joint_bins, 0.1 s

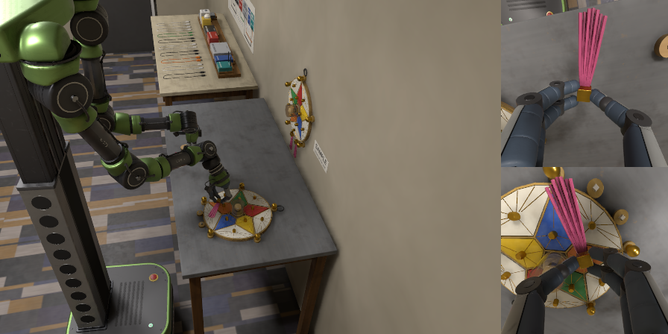R joints -40 16 64 -40 -73 -93, 494 37 893, -1 1 -100, -79 61 1, 9, tips 0 -15 145, 12 14 146, -12 10 146. L joints 9 -11 96 -40 -75 -102, 395 339 907, 0 1 -100, 17 98 1, 12, tips 0 14 145, 12 -15 146, -12 -15 146. Torso joints 828. Base. Camera 416 -1199 2110, 12 76 -64, 99 -13 4

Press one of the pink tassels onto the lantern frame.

126 129 126 129 120 140 0 128 128 128 128 128 128 128 128 128 128 128 128 128 128 128 0 128 128 128 128 128 128 128 128 128 128 128 128 128
